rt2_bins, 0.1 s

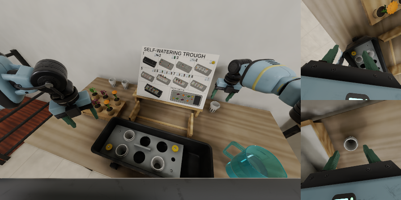R 608 -425 944, 0 0 -100, -30 -95 0, 74. L 383 264 1041, 0 0 -100, 48 -88 0, 74. Base. Head 0 46. Camera 133 0 1413, 70 0 -72, 0 -100 0

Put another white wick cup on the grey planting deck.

0 128 128 122 128 128 128 98 128 128 128 128 128 128 84 128 128 128 128 128
